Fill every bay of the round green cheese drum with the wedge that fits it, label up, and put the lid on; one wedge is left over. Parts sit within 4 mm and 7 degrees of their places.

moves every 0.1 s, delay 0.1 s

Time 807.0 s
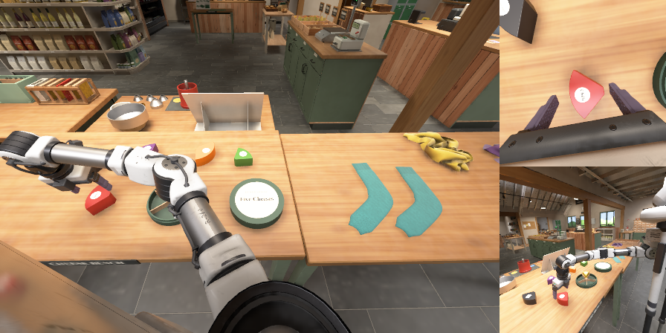C545 R370626348498597524599500510095e460580321 E521545

R500500500
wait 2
R501504501e500506500
R502510502500499500500
R503517502500498500500
R503520502500498500500
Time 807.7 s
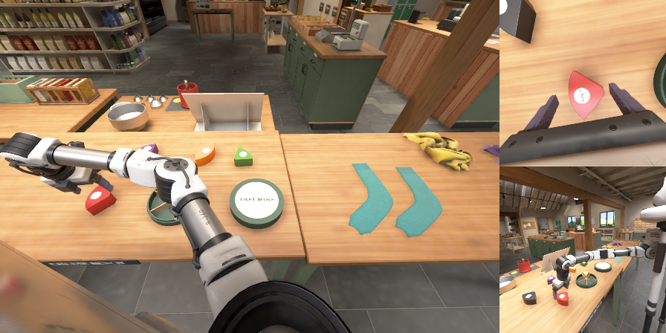C545 R370628348498597524599500511095e460582321 E521545

R502518502
R501514501500500500469
R500508500
hold
hold
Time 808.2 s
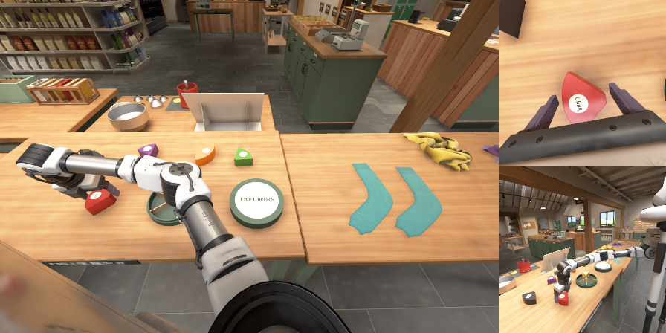C545 R371635348497597524599500512095e462586321 E521545

hold
hold
hold
hold
hold
hold
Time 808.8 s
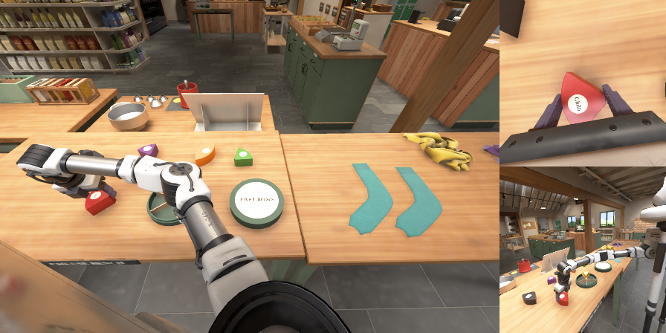C545 R371636348497597524599500512072e462586321 E521545

hold
R500492500
R500481500
R504466500500495501500
R510455499500489501500
R520459498499479501500
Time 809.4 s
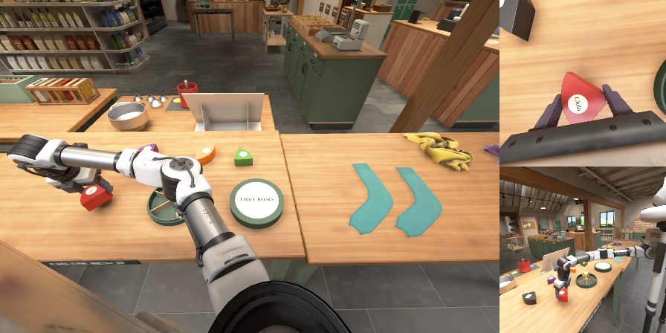C545 R372626348496597524599500517072e463583322 E521545

R529473497499469502500
R535487496499463502500
R537495495498462502500e550512517
R537499494498461501500e547517512
R538501494498461501500e546515509
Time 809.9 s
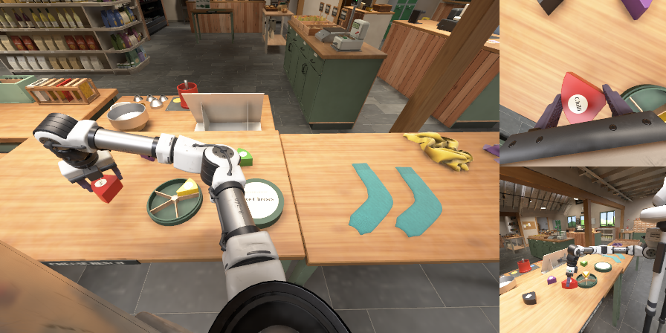C545 R388616346481597515573504568072e484581331 E521545

R538500494497461501500
R539500494497462501500
R539500493497462501500
R539500493497461500500
R539500494497461499500e527511498
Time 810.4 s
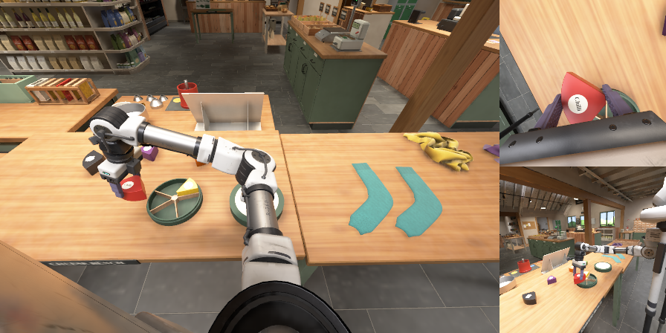C545 R408616342475597495512508599072e506587334 E521545

R540500493497461499500e525506498
R541500493497461499500e529489499
R541499494497461499500e528475500
R541500495498461498500e526472499
R541502495498461498500e524467498
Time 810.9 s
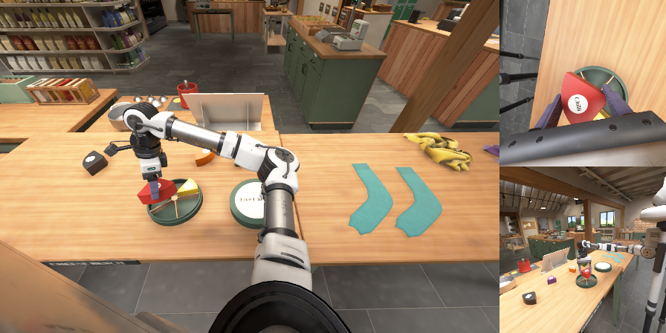C545 R429616339486596477446512583072e521585333 E521545

R538505496498465498500
R533510497498470498500
R522516498499480498500
R510517500499491499500
R503512499
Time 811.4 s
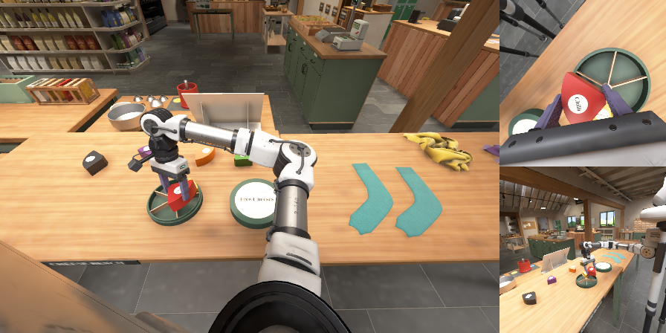C545 R445622337502596472413516546072e530579332 E521545

Re502479500
R500500500
hold
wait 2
R500501501501499499500
R500503502
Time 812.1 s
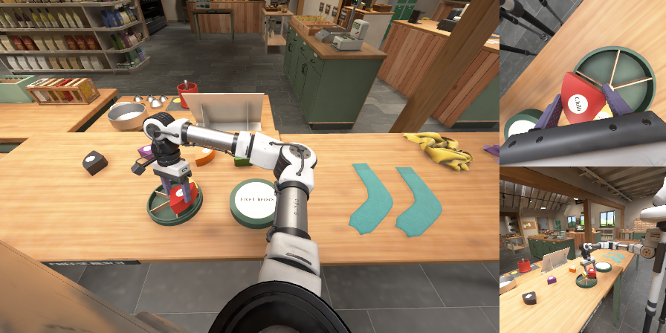C545 R445624337502596471412516545072e530581331 E521545

R501505502500499499500
R501505501500499499500
R500505501
R499505500
R500506500e503481500
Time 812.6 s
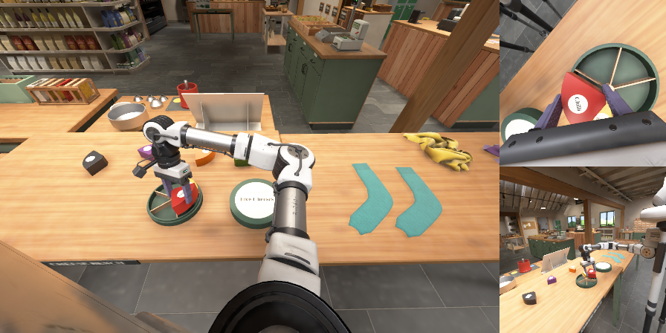C545 R445627338504596472412517544072e530581332 E521545

R500505500
R499503501
R498503501500500501500
R497501502
R498500501501500502500
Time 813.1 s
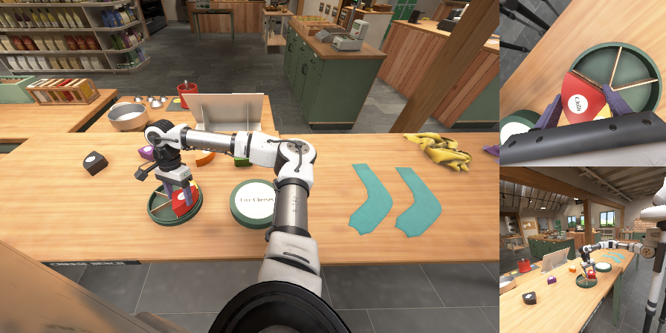C545 R445630338504596472412516544072e530578332 E521545

R500501500503500504500
R502502500503500506500
R503502499503500506500
R503503499503500506500
R502503499503500506500
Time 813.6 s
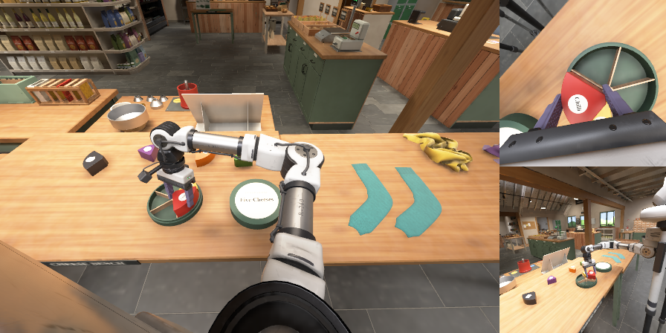C545 R445631338496597477411507544072e534579330 E521545

R502503499502500504500
R502504499501500502500
R501506500
R501506500
R500505500
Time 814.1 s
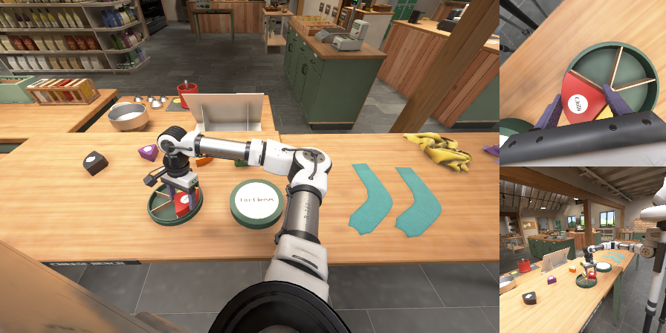C545 R446634337491597479410501544072e539582329 E521545

R500505500
R500505500
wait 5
R500499500500500500500
hold
hold
hold
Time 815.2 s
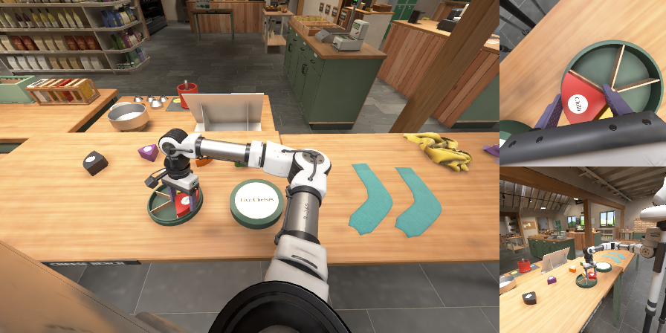C545 R446635337491597479410501545072e539583329 E521545

R500500500500500500514
R500500500500500500507
hold
hold
R500497500
R500489500
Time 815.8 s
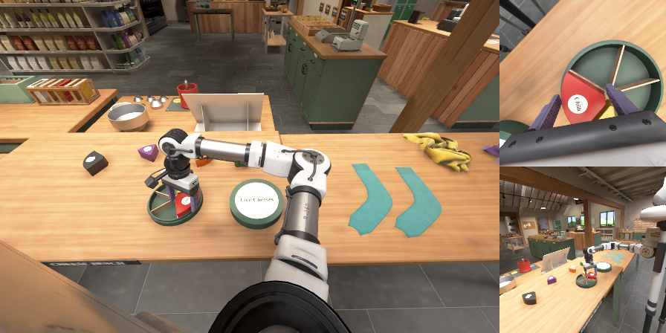C545 R446635337491597479410501545079e539583329 E521545

R500479500501500500500
R500471500
R500469499
R500475499
R500484500
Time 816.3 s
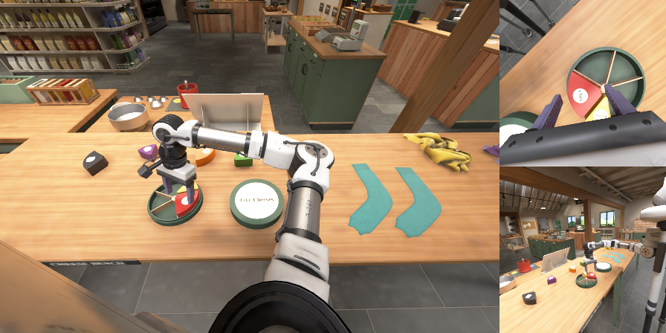C545 R446624337491597480411501545079e539577329 E521545

R500492500
hold
hold
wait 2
B499503498
B497508495
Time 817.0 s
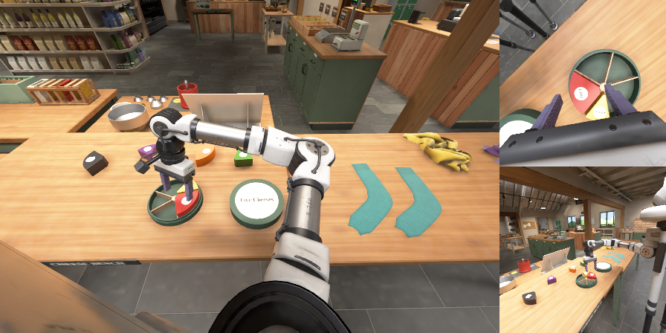C545 R446620337491597479410501545079e538575329 E521545

B494513492
B492517490
B490521487
B489525485
B487529482
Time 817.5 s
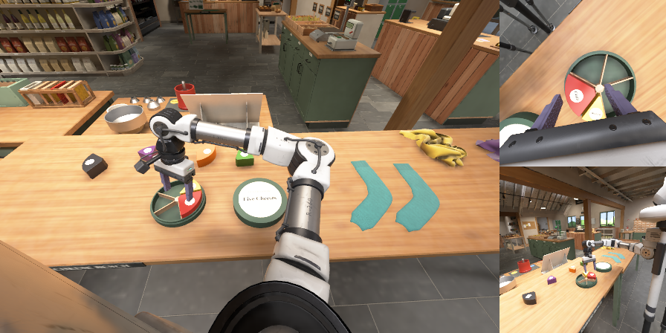C545 R446620337491597479410501545079e538575329 E521545

B486533480
B484536478
B483539477
B482541476
B482543474
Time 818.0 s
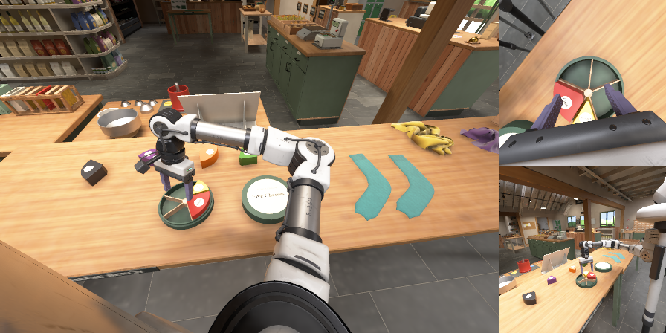C545 R446620337491597479410501545079e540575330 E521545

B481544473
B480546472
B480546473
B480546473
B481545473
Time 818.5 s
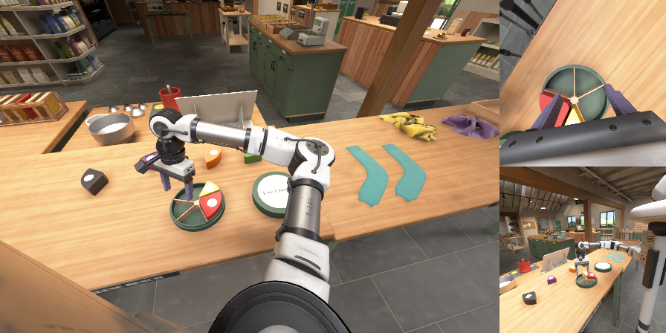C545 R446620337491597480410501545079e540575330 E521545

B481545473
B482543473
B482541475
B483539476
B484536478
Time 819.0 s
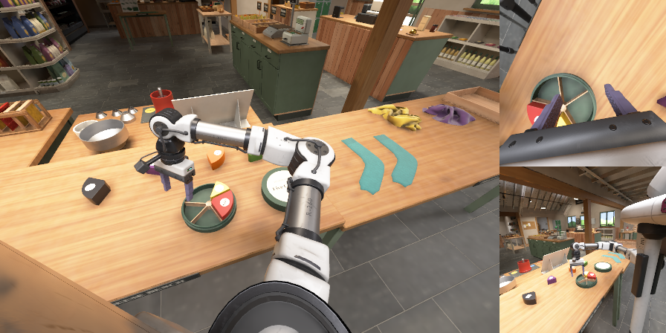C545 R446620337491597479410501545079e540575330 E521545

B486533480
B487529483
B489526485
B490522487
B492517489
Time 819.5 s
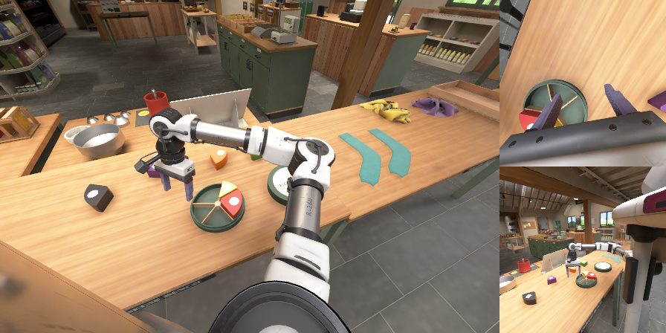C545 R446620337491597479410501545079e539575329 E521545

B494512492
B497508495
hold
hold
hold
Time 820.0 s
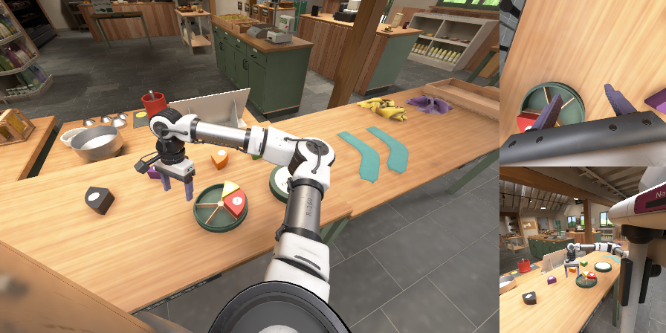C545 R446620337491597479410501545079e539575329 E521545

hold
hold
R507500508501505500515
R515500517501510499500
R524501528502517499500
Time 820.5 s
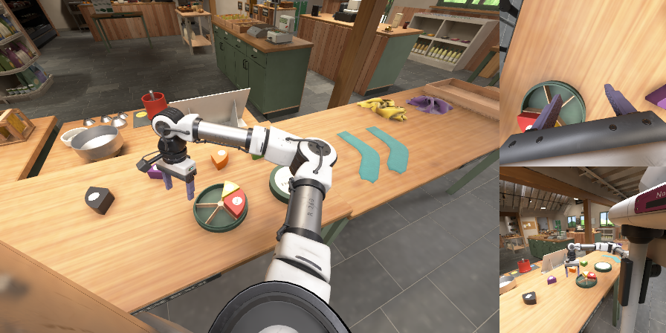C545 R448620339490598481413500549079e540575329 E521545

R531501536503522498500
R536501541503525498500
R537501543503526497500
R538501543502526497500
R538501543502526497500
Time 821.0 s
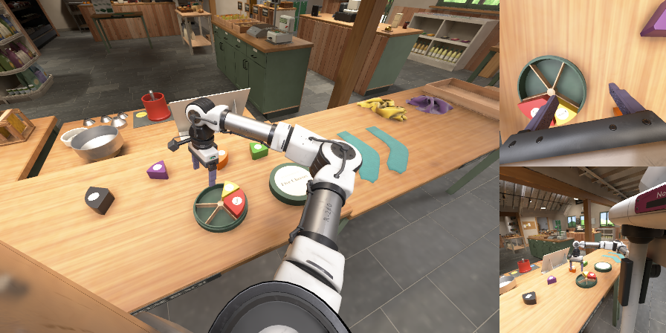C545 R464621359488599490440501580094e550573324 E521545

R539501543502526497500
R539501543502526496500
R539501543502526496500
R538502543502527496500
R539502542501527496500
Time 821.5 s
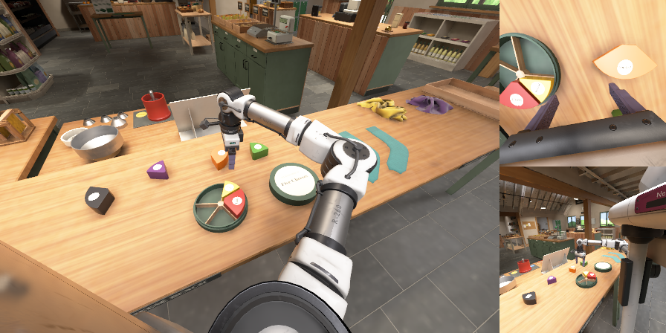C545 R485621381491600497483501599094e555570321 E521545

R538501542501526496500
R538501542500526496500
R537503541500525496500
R533507536500522496500
R527510529500518497500
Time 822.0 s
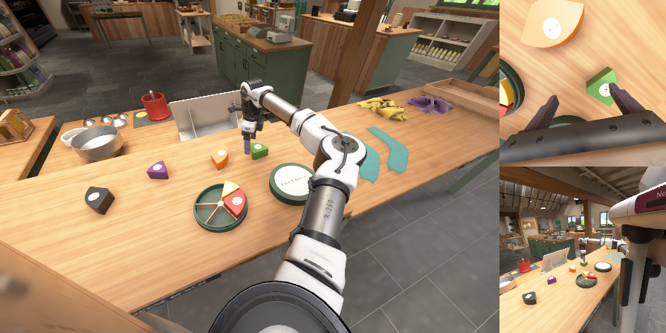C545 R503622401497600500526501597094e551568323 E521545

R517513519500512498500
R508513510500507499500
R502509504
hold
hold
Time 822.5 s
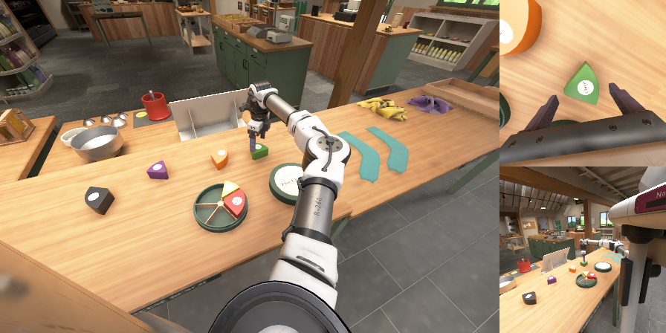C545 R512627410500600500545500589094e545571326 E521545

hold
hold
R500510498
R499520497500499500500
R499523498
R499519499500499500469
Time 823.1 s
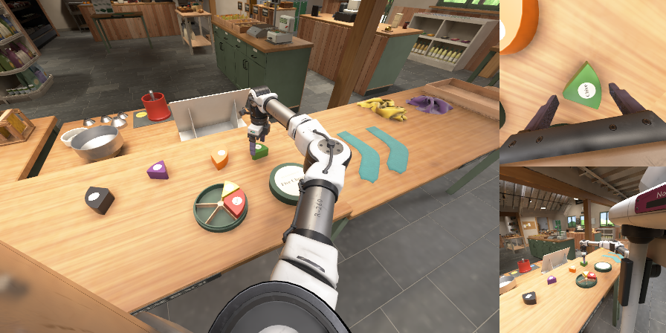C545 R512633409500600500544500590094e546572326 E521545

R500510500500500500500
R500504500
hold
hold
hold
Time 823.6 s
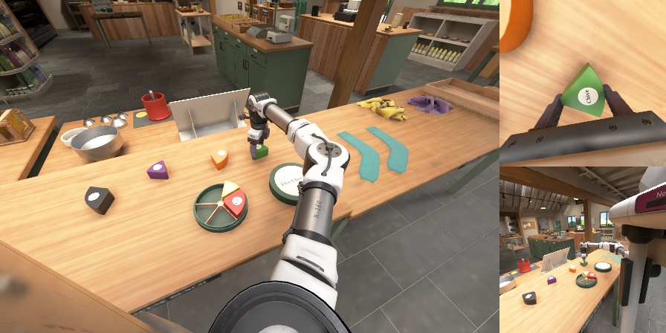C545 R512636409500600500544500590072e546575326 E521545

R500498500
R500490500
R500479499500501500500
R498465495500504500500
R496458490501509499500
R491463479501519499500
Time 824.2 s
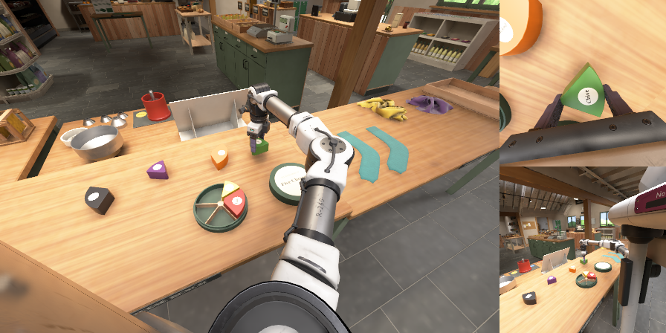C545 R511626408500600500548500588072e547571325 E521545

R487474468501529499500e522486486
R485487462501535499500
R485495461501536499500
R485499460501536499500
R484500460501536498500
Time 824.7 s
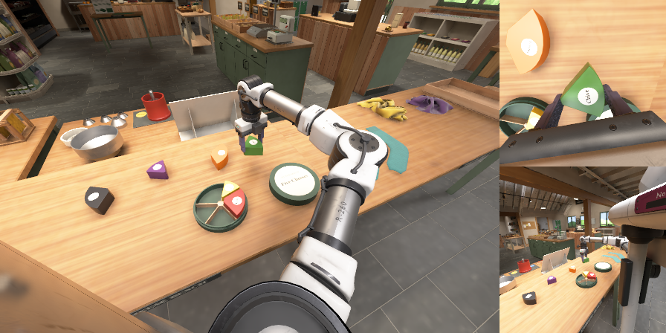C545 R504617391503600502586497550072e557563319 E521545

R484500460500536498500
R484500460500536498500
R484500460500536499500
R484500460500536499500
R484500460499536499500
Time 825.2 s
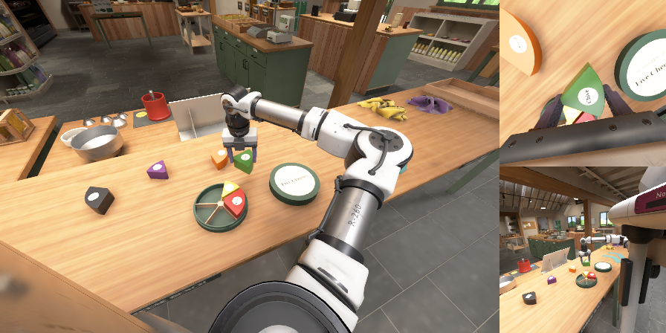C545 R496617370507600500599493488072e562558314 E521545

R484500460499536498500
R484500460498536498500
R483500459498536499500e500493498
R483500459498536499500
R483500460498536499500
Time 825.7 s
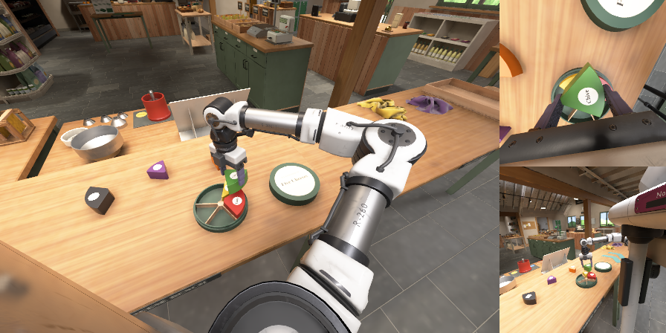C545 R487617349508599493571490430072e563553312 E521545

R483500460498535499500
R483502461498534500500
R485508466498530500500
R488514473498524500500
R493516485499514500500
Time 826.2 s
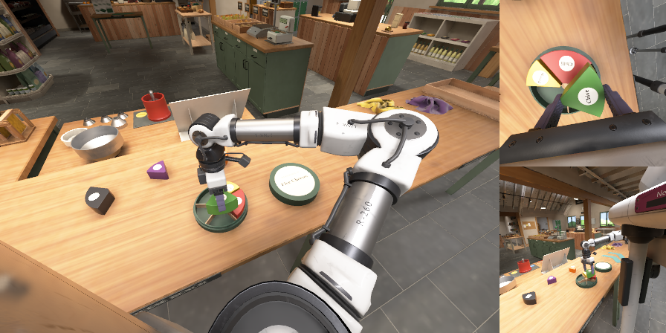C545 R479620330503599487520486403072e562547310 E521545

R497515495
R499509500
R500503500
hold
hold
hold
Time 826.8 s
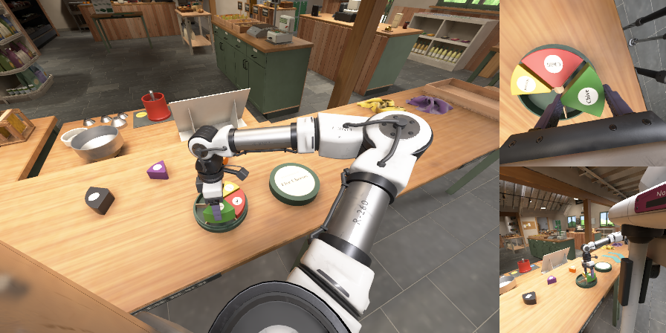C545 R478625327502599486512486402072e562549311 E521545

R500501500
R500503500500500501500
R500505500
R500505501499500501500
R500505501
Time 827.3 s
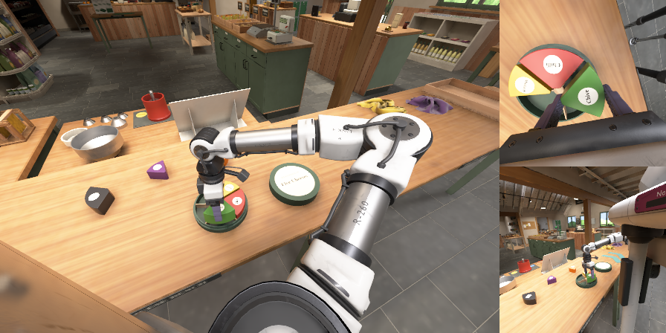C545 R478627327501599486512486402072e562549311 E521545

R500505501
R500505500
R500505500
R500504501
R500503502
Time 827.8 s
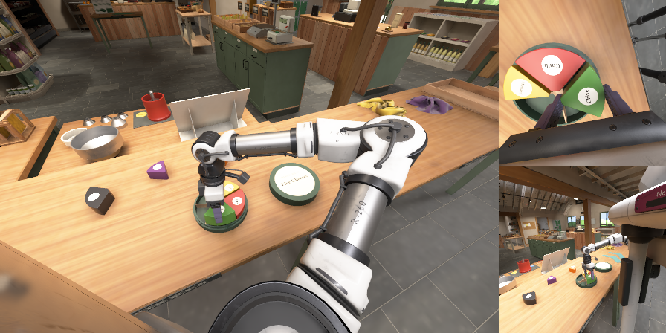C545 R478630327501599485512485402072e562551311 E521545

R500501503501500500500
R500501503502500500500
R500501501504500501500
R500501499506500501500
R500502498506500501500
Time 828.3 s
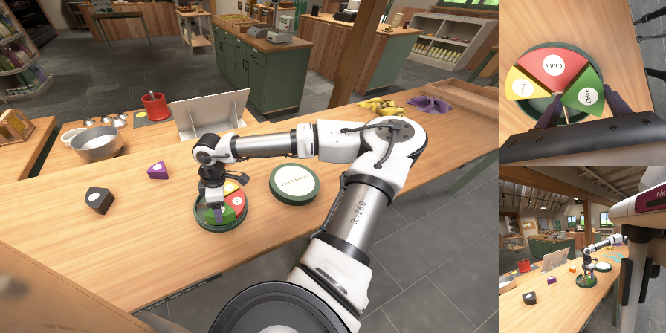C545 R478631328500599488512488402072e562551311 E521545

R500502497506500501500e504500496
R500503497506500501500
R500503498505500501500
R501504499
R501506499
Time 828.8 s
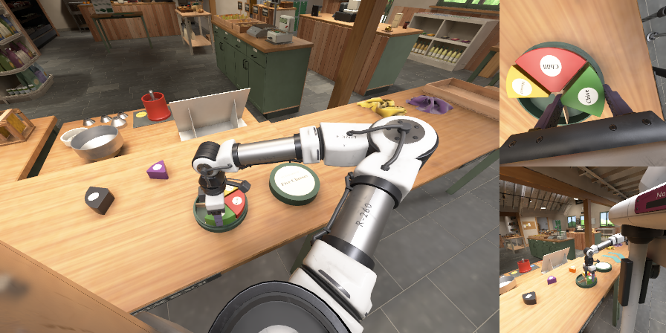C545 R478632327498600499513499401072e564550309 E521545

R500506499
R500505499
R500505499
R500505500
R500503500
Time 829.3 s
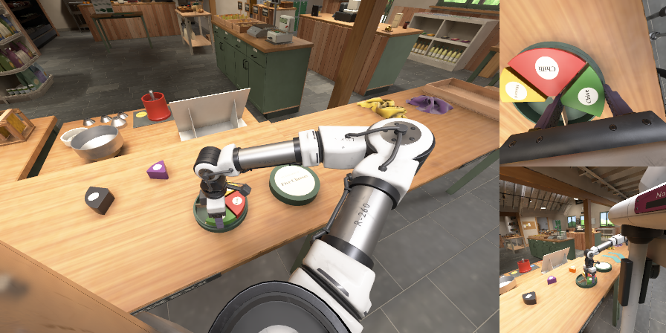C545 R478635327498600499513499401072e564551310 E521545

hold
R500502500
hold
hold
R500500500500500500500
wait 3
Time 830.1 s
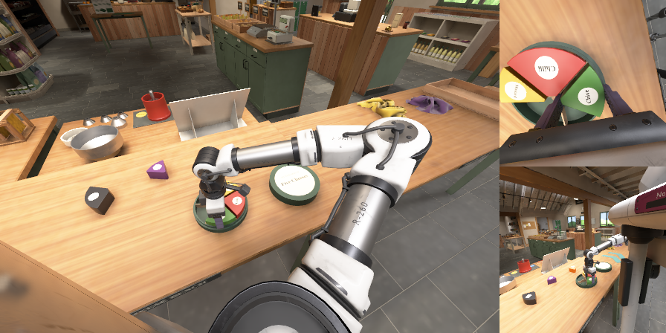C545 R478635327499600499513499401072e564551310 E521545

R500500500500500500514
R500500500500500500507
hold
hold
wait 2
R500497500
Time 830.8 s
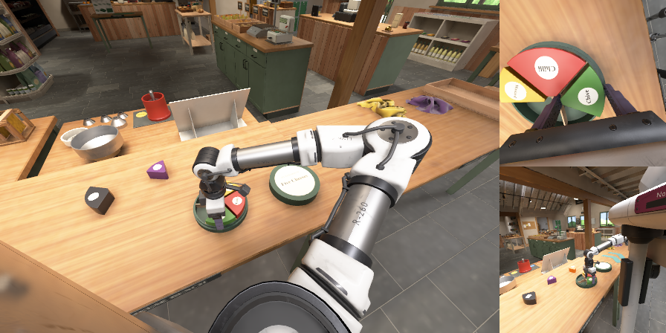C545 R478635327500600499513499401079e564551310 E521545

R500490500500500501500
R498480502500499501516
R490471508500496500500
R479469516500493500500
R467478525500489500500
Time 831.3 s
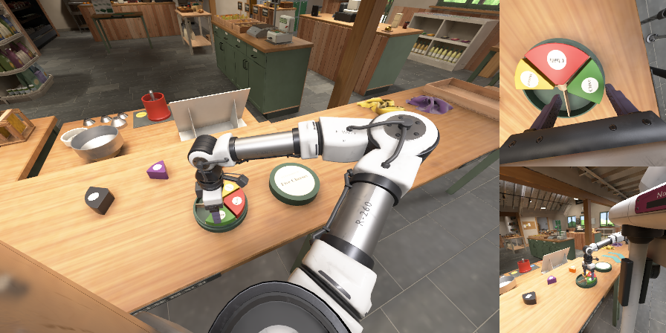C545 R477628328499600499515499401081e563548310 E521545

R460489531500486500500
R457496533500484499500
R456499534500484500500e456513527
R456501534501484500500e456515524
R456501534501484500500
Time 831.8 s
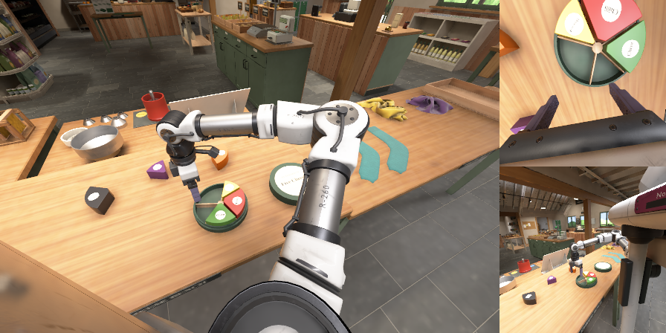C545 R455621346499600498541499409095e544549322 E521545

R456501534501484500500
R456501535501484500500
R457501535501484500500
R457501535501485500500
R457502534501485500500
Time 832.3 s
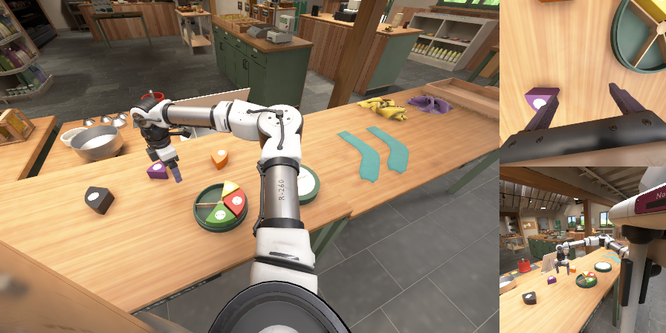C545 R432621364500600499566499425095e519556331 E521545

R459504533501485500500
R464507528501487500500
R472510523501490500500
R482513515501493500500
R491513509
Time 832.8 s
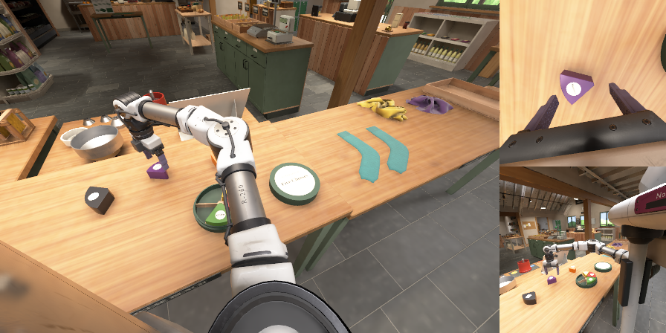C545 R415624378500600499580499440095e492563332 E521545

hold
hold
R500500500
hold
hold
hold
